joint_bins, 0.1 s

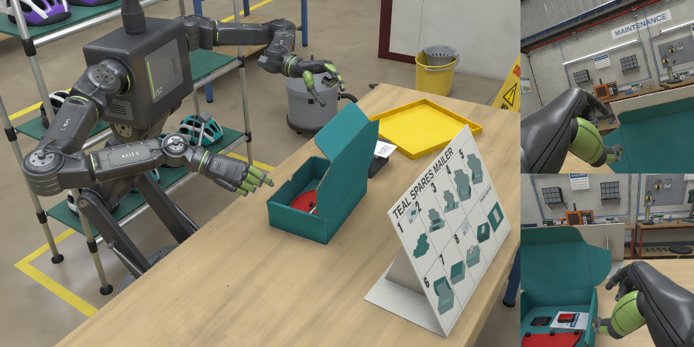R joints 49 74 -60 124 19 -40 111, 529 -243 1028, 48 55 -68, 87 -41 28, 33, tips 15 14 124, 15 79 125, 6 44 74, -10 40 66, -21 39 59. L joints 80 38 -81 112 3 -60 103, 606 44 1142, 67 -41 -62, -72 -13 -69, 36, tips 15 -12 124, 15 -82 125, 6 -44 74, -10 -40 65, -21 -39 59. Torso joints 441. Base. Camera 1047 -1193 1768, -40 73 -55, 90 44 -7

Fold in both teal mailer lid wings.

135 136 125 117 157 149 115 87 128 128 128 128 128 128 128 128 128 128 128 128 128 128 128 127 139 131 127 141 143 130 95 128 128 128 128 128 128 128 128 128 128 128 128 128 128 128 128 128 128 128
